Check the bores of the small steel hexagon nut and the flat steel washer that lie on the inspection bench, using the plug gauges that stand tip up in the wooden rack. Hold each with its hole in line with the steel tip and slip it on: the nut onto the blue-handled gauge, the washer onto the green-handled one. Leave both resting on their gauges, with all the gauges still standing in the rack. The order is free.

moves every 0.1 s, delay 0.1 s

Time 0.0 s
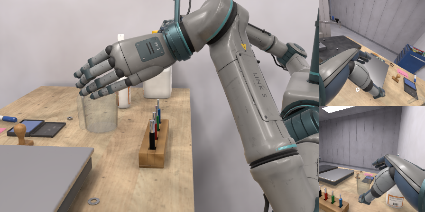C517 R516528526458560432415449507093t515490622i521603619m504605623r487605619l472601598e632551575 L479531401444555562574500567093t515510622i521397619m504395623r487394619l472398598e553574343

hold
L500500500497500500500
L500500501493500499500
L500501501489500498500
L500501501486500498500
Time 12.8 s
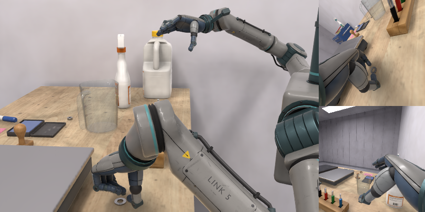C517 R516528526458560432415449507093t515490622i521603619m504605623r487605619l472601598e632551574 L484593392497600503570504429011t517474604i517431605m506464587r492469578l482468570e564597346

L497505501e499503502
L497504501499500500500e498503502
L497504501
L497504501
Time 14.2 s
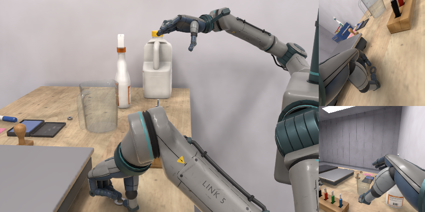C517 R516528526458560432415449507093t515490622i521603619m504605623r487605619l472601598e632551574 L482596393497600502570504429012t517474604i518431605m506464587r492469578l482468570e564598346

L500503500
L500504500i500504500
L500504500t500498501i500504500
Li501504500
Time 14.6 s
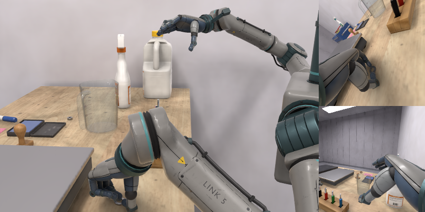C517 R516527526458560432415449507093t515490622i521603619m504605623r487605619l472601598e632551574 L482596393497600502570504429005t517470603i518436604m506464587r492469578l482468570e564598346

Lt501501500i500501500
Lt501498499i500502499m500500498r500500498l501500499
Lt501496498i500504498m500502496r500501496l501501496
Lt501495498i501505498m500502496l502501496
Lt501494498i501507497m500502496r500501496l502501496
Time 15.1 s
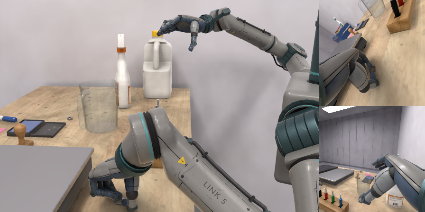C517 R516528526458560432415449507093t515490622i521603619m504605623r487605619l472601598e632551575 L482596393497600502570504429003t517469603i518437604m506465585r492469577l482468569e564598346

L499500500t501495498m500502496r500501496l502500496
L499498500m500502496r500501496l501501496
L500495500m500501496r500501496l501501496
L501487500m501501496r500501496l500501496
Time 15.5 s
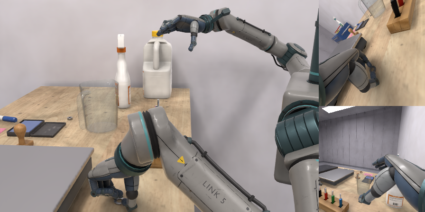C517 R516528526458560432415449507093t515490622i521603619m504605623r487605619l472601598e632551575 L482596393497600502570503429001t518469604i518437604m506467580r492471572l484469563e564598346

L502479503500501500500t499495497m501501496r500501496
L503471510500502500500t499497498i501505498m500501496r500501496
L505465519500503500500t499499499i501504499m500500497r500500497l500499499
L508464530500503500500m500499499l500499501
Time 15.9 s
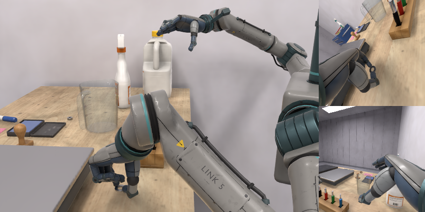C517 R516527526458560432415449507093t515490622i521603619m504605623r487605619l472601598e632551574 L483587395497600502569504428001t518468604i518437605m507468575r492472568l483470559e561592345

L510467538501504500500i501504498r500499499l500499502
L510471543501504500500m500499502l500499503
L510476545500503499500t499499498
L511479547500504500500t499498498i500504498m500499501
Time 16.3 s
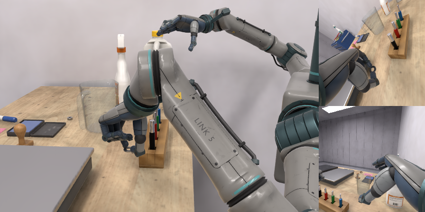C517 R516528526458560432415449507093t515490622i521603619m504605623r487605619l472601598e632551574 L487573410497600503565504424001t518469604i519437605m507468575r492471567l483469560e552579344

L512481547501504500500i500505497m500500499l501500501
L512482548501503500500t500497498i501506497m500500498r499500497l501500499
L511484548501503500500m500500497l501500498
L511485549501504500500t499496497i501507496m500500496r500500496l501500498
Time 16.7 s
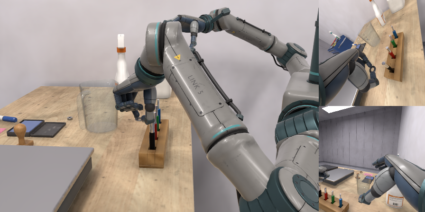C517 R516528526458560432415449507093t515490622i521603619m504605623r487605619l472601598e632551574 L492564431498600502561503421001t518468604i518437605m507467575r492471568l483469560e543564347

L511488548501504500500t499495497i501508496
L511492546501503500500r500500497l501500499
L510497543501503500500
L508505535501503500500m500500499
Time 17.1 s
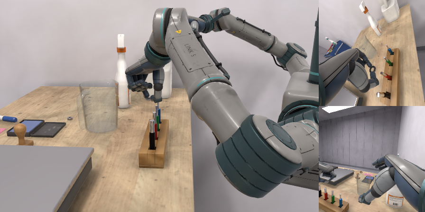C517 R516528526458561432415449507093t515490622i521603619m504605623r487605619l472601598e632551574 L496559452498600503557503418001t517468604i518437605m507467571r492471565l483469558e536548356

L505511526
L502514514501501501500
L501514506501501500500t499497498i501507496
L501508502t499499498i501505497m500500501
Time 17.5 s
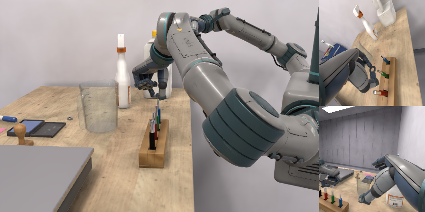C517 R516528526458560432415449507093t515490622i521603619m504605623r487605619l472601598e632551574 L499563464498600503554503416001t517468604i518437605m507467570r492471564l483469557e532542361

Lt499500499m500500503r499499500l501500503
Lm500500504r499499502l501500504
Li501504498m500500504
L500500499r500500502l501500504
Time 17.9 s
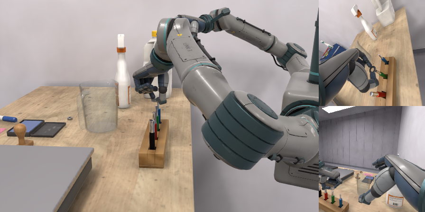C517 R516528526458560432415449507093t515490622i521603619m504605623r487605619l472601598e632551574 L499565465499600503554504416002t517469604i518438604m507467573r492471566l483469558e532543361

L501501499
L502503500
L503503500t500498499m500500502
L503503500
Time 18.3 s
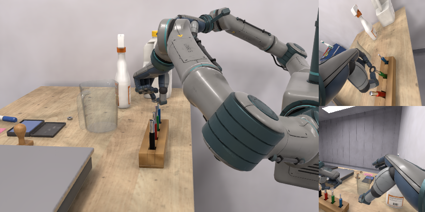C517 R516528526458560432415449507093t515490622i521603619m504605623r487605619l472601598e632551574 L500565464499600504554504416002t517469604i519438604m507467575r492471569l483469561e532543360

L502503500
L500504500
L499504500
L498504501
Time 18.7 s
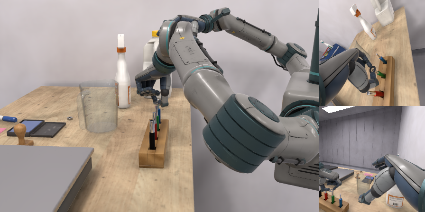C517 R516528526458560432415449507093t515490622i521603619m504605623r487605619l472601598e632551574 L500567464499600504554504416001t517469604i519437605m507467577r492471569l483469561e532544360

L497503501
L497503501
L499504501
L500505500
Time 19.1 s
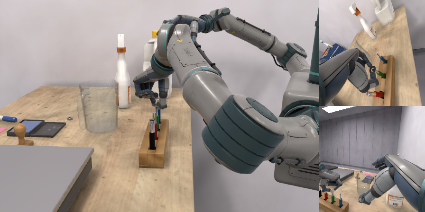C517 R516528526458560432415449507093t515490622i521603619m504605623r487605619l472601598e632551574 L499568465499600503554504416001t517469604i519437605m507467577r492471569l483469561e532544360

L500505499
L501505499
L501505500
L501505500
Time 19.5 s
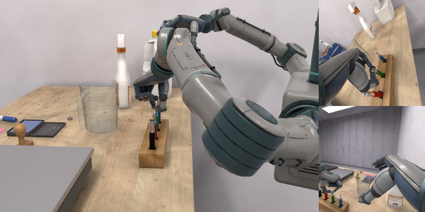C517 R516528526458560432415449507093t515490622i521603619m504605623r487605619l472601598e632551574 L499571465499600504554504416001t517469604i519437605m507467577r492471569l483469561e532545360

L500505500
L500505500
L500505500
L500505500
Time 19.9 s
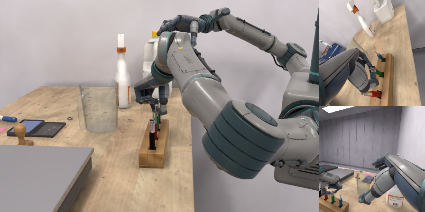C517 R516528526458560432415449507093t515490622i521603619m504605623r487605619l472601598e632551574 L500573465499600503554504416001t517469604i519437605m507467577r492471569l483469561e532546359

L500505500
L500505500
L500505500
L500505500
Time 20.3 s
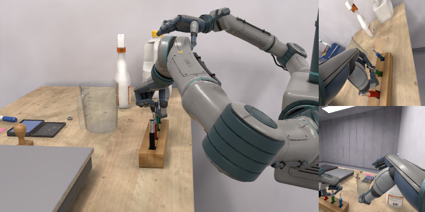C517 R516528526458560432415449507093t515490622i521603619m504605623r487605619l472601598e632551574 L500575465499600504554504416001t517469604i519437605m507467577r492471569l483469561e532547359

L500503500
L500500500t500498498
Li501505498m500500499r499500498l501500500
Lm500500498r499500497
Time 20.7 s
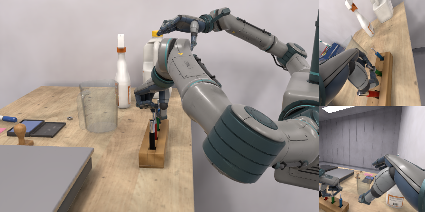C517 R516527526458560432415449507093t515490622i521603619m504605623r487605619l472601598e632551574 L500576465499600504554504416001t517469604i519437605m507467577r492471569l483469561e532547359

Lm500500497l500500499
Lr500500497
hold
hold
Rt509505502i500504498m500501500
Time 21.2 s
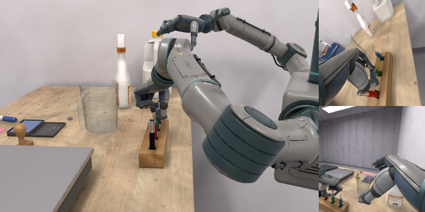C517 R516528526458560432415449507093t515490622i521603619m504605623r487605619l472601598e632551574 L500576465499600504554504416001t517468604i519437605m507467574r492471567l482469560e532547359

Rt537526501i501512495m500511497r500505498l500501499
Rt557556487i503525485m500524491r498516492l497504497
Rt550581467i505530478m500533485r497526484l493511492
Rt512587453m501532479r496526481l490516485
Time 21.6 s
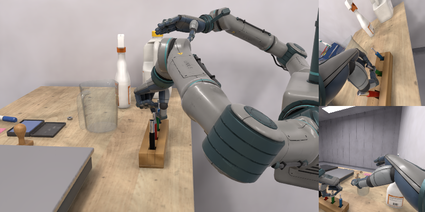C517 R516528526458560432415449507082t562525619i523621610m504621618r487615615l470604597e632551574 L500576465499600503554504416001t517468604i519437605m507467574r492471567l482469560e532547359

Rt486564463m501517487r497521481
Rm500508492r498512487l495507492
Rt486513492i501503497m500506494l498501498
Rt492504498i500503497l499502497
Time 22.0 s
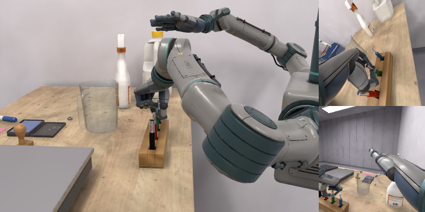C517 R516528526458560432415449507025t560602575i526638595m504647601r483641593l461619583e632551574 L500576465499600504554504416001t517468604i519437605m507467574r492471567l482469560e532547359

Rt496502499i500503497
Ri500502497 Lr500500498
R494501496502500500500m500501499 L499500500t500499499i500502499r500500499
R486502491506501499500 Lt500501500i500499500r500500501
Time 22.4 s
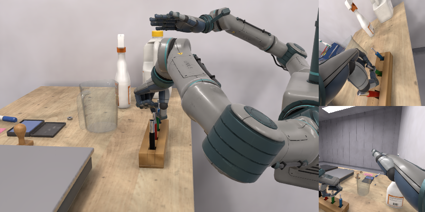C517 R516528526458561433415449507027t556604574i527641592m504650597r483642593l460620581e632551574 L500576465499600503554504416001t517468604i519437605m507467574r492471567l482469559e532547359

R477503485510502498500 Lt500503501i500497501r500500501
R470504482513503498500 Lt500502500i500499500r499500500
R466505483515504498500 L500493500t500507501i499492500m500499505r500500503l500500502
R464506485516505498500 L500484500m499498508r499498505l500499505
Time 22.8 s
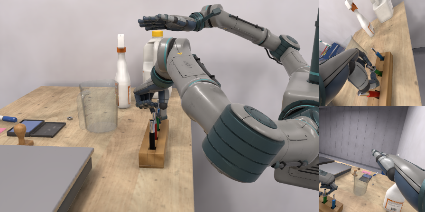C517 R505529520458572445413450502027t556604574i527641591m504651596r483642593l460620581e624543573 L499575465499600503554503416004t517471604i519435605m507467574r492471568l483469560e532547359

R464506489517506498500 L500473498501500502500t500505500m499497510r500498505
R464507493517506499500 L501463495502500503500i499498500m499498508r499498505
R465507496517506500500e471479481 L500460483503500505500m500498505l500499502
R465508499517506500500e471482480 L498462468504500508500r500499503l500499502
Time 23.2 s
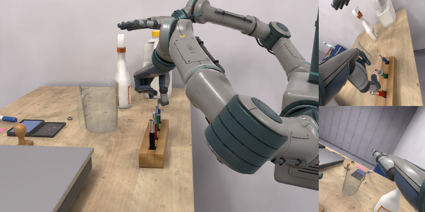C517 R489533516457584468412453496027t556604574i527641591m504651596r483642593l460620581e611530565 L499562463495600505554507416015t518476604i517428605m506465584r491469574l482469564e533544359

R466510501517506500500e473484479 L496470457505500509500m500499502r500500502l500499502
R465511504517507500500e473486478 L496478451506500508500r500500503l500499505
R464514508517507500500 L496483448506500508500
R464517511517506500500 L496486448505500508500l500500504
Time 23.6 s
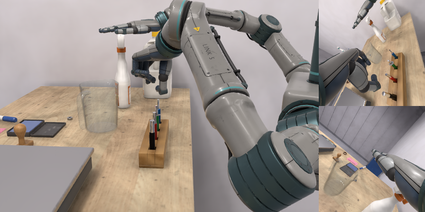C517 R474537518455589494411455493027t556604574i527641591m504651596r483642593l460620581e598523556 L497550444482597514552521417015t518476604i517428605m506464587r491469577l482467568e540554351

R465521514517505501500 L495489454503500508500l500500501
R465524517517505501500 L496490460503500506500l500500501e515524492
R466529518515504500500e471509484 L497492468503500505500e514517494
R467533517514502499500 L498494475502499504500
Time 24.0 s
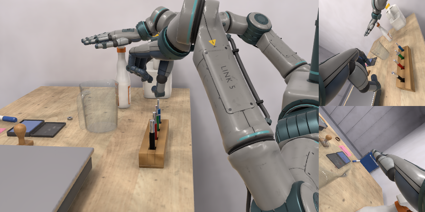C517 R459546525456588519410457488027t556604574i527641591m504651596r483642593l460620581e586521547 L496544425472594520549532419015t518476604i517428605m506464587r491468578l482468570e547570345

R470538514511499498500 L498496486
R474541511508496497500 L499498495500500501500
R479542508506494496500 L500500500
R482542504503492496500e480529500
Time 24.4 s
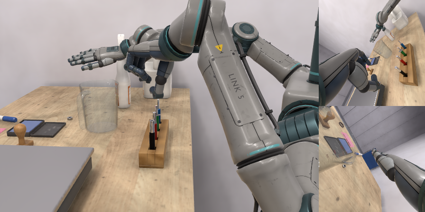C517 R447563530459586530409464479027t556604574i527641591m504651596r483642593l460620581e574529542 L495543420468592521548535420015t518476604i517428605m506464587r491468578l482468570e550574344

R486539499501492495500e483530501
R489537496499492495500
R492531494498492495500
R494528493498492495500
